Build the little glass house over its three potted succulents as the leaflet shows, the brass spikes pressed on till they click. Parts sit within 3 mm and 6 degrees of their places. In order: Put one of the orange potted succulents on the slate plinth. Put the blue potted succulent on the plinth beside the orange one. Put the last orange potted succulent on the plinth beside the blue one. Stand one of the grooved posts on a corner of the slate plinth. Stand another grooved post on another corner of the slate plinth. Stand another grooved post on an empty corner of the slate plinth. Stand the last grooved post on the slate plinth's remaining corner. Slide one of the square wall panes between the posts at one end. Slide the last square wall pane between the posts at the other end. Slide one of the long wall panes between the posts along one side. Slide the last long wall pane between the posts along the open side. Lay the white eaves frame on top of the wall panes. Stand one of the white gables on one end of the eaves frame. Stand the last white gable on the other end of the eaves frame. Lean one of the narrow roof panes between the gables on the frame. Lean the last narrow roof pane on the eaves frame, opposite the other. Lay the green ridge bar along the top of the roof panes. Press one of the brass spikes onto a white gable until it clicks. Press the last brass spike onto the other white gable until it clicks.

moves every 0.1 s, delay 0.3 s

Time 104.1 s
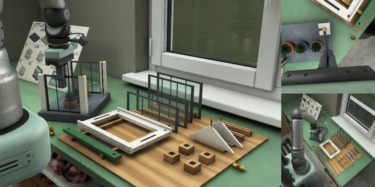C519 R435578498500600500480500402017e424446446

hold
R500487500
R500474500
R503466500500501500500
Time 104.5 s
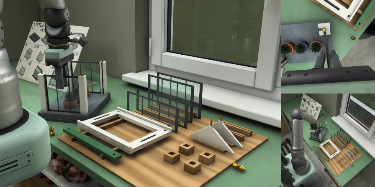C519 R435578498500600500480500402018e424446446

R509465501500502500500
R522473503500504500500
R535484505500507500505
R547495507500510500500
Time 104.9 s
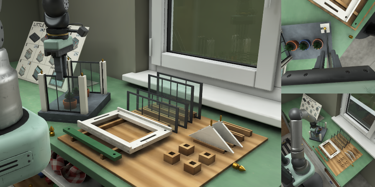C519 R436568498500600500480500402018e424441440

R554502507500512500500
R559506507500512500500
R561507507500512500500
R560507507500512500500
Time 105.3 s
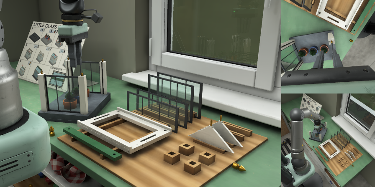C519 R447560500500600500472501404023e429440437

R560507508500512500500
R561506508500513500500
R560506508500513499505
R554506507500511499500
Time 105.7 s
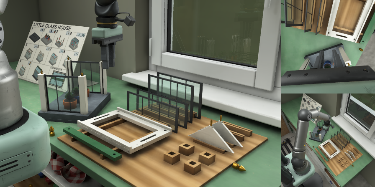C519 R477563503500600500453500412023e440446444

R547505506501509500500
R539505505501508500500
R531507504500507499500
R522511503500505499500
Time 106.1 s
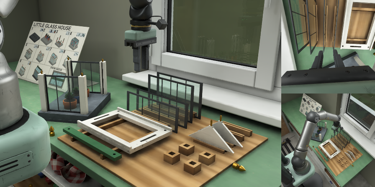C519 R503565507500600499437500422028e453456451

R515513502500503500503
R508509501
R502504500501500500494
R500500500
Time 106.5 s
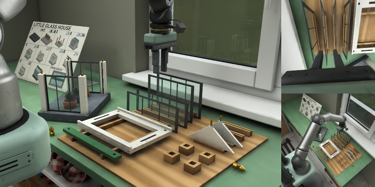C519 R516568509500600500430500429028e461465454

hold
hold
hold
R500508500
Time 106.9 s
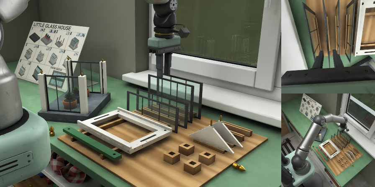C519 R519571509500600500429500430025e463467455

R500517499
R500523499
R500523499499500499500
R500518500
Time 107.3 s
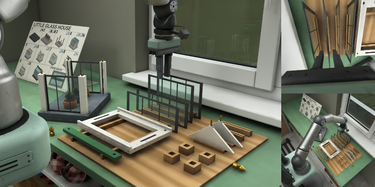C519 R519574509500600500429500430025e463467455

R500512501500500500500
R500505500
hold
hold
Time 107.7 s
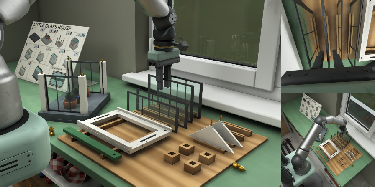C519 R519582509501600499429500430025e464472458

R500500500500500500475
hold
hold
hold
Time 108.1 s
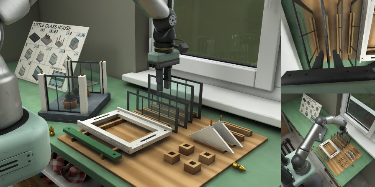C519 R519583509500600500429500430025e465473458

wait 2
R500489500
R500477500
R499468500
R497465501500499500500
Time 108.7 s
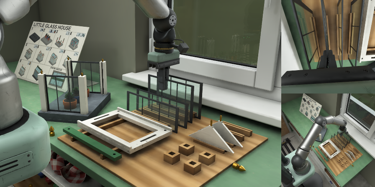C519 R519583509501600500428500430003e465473458

R489462502500493500500
R480463502500487500500
R467469504500479500500
R455477506499471500500
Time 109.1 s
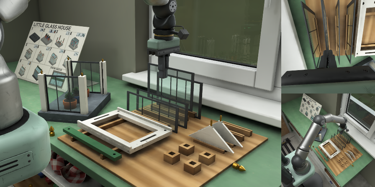C519 R519573509501600500429500430003e462466455

R449481506499467500500
R446482507500465500500
R446483507500465501500
R446483507499465501500
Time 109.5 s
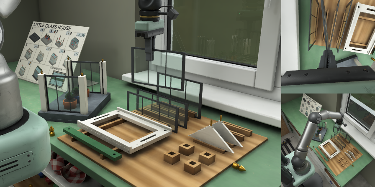C519 R504557511501600500454501411003e454455449

R446482506500465500500
R445481506500465500500
R445481507500465500500
R445483508499465500500
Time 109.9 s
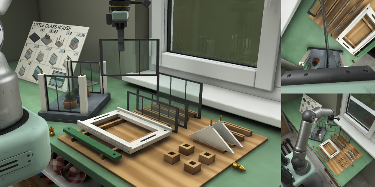C519 R480549514500600500507500400003e445446443

R444484508499465500500
R445486508500465501500
R449490507500467501500
R455494506500471500500
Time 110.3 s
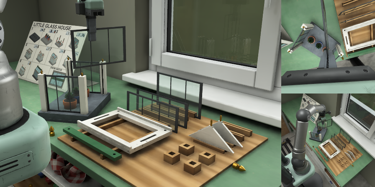C519 R455541516501600500558500419003e438441438

R461499505500475500500
R468503504500480501500
R478509503500486501500
R486513502500491500500
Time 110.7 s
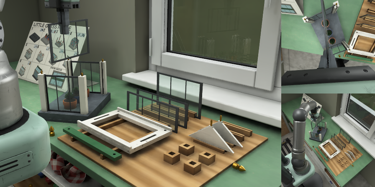C519 R433537519500600500590500457003e432440437

R493510501
hold
R501500499
hold
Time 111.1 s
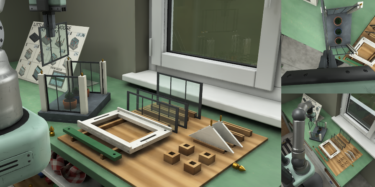C519 R422540520500600500598500479003e430442440

hold
hold
R500501500
R500503500501500500500e496500500
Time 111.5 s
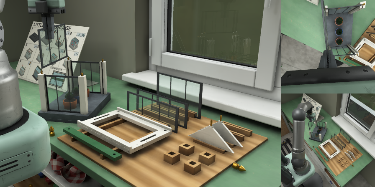C519 R422541520500600500598500480003e430442440

R500505500
R500505500
R500505500
R500504500
R500504500
